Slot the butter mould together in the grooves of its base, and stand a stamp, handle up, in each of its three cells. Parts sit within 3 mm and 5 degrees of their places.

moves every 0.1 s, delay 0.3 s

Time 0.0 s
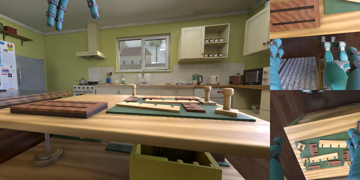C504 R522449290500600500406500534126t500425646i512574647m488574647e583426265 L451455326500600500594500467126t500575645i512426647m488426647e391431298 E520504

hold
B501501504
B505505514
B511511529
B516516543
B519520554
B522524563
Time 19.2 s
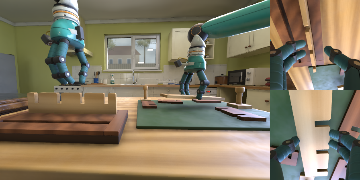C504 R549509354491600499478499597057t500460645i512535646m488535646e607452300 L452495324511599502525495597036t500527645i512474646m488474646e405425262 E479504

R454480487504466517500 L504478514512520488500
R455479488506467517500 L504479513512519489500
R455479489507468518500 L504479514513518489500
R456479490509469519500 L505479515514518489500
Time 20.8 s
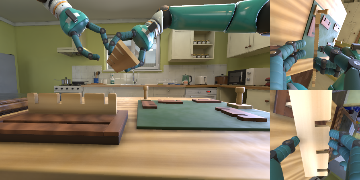C504 R482480338433570475435428475057t500460645i512535646m488535646e585458317 L464471346566571524566429525036t500527645i512474646m488474646e394442265 E479504

L506503502t500496500i500504500m500504500
L512506504501500500500
L515511505t500496500i500504500m500504500
L515513506t500496500i500504500m500504500
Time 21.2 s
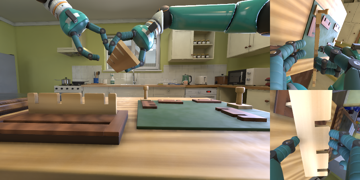C504 R482480338433570475435428475057t500460645i512535646m488535646e585458317 L464472346566571524566429525036t500527645i512474646m488474646e394442265 E479504

L513512505t500496500i500504500m500504500
L508508503t500496500i500504500m500504500
L503504501t500496500i500504500m500504500
L501502500t500496500i500504500m500504500
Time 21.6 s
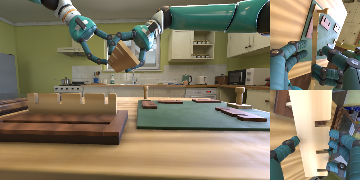C504 R482480338433570475435428475057t500460645i512535646m488535646e585458317 L471476348566571525566429524026t500522645i512479646m488479646e397444267 E479504

Lt500496500i500504500m500504500
Lt500496500i500504500m500504500
Lt500496500i500504500m500504500
Lt500496500i500504500m500504500
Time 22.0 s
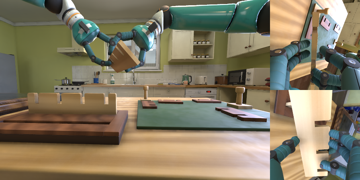C504 R482480338433570475435428475057t500460645i512535646m488535646e585458317 L472478349566571525566429524017t500517645i512483646m488483646e398445269 E479504

Lt500496500i500505500m500504500
Lt500496500i500505500m500505500
Lt500495498i500504498m500504498
Lt500483491i500513494m500513494
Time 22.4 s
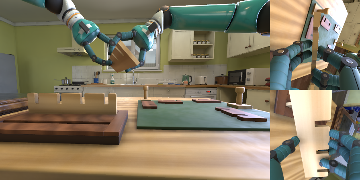C504 R482480338433570475435428475057t500460645i512535646m488535646e585458317 L472478349566571525566429524008t500513645i512488647m488487647e398445269 E479504

Rt500521496i500484497m500484497 Lt500472483i500521489m500521489
R499501500t500507499i500494499m500494499 L499500499t500470480i500524487m500524487
R499501499t500499500i500501500m500501500 L498500499t500471481m500524487
Rt500498500i500502500m500502500 L498500499
R502499500t500497500i500503500m500503500 L499500498
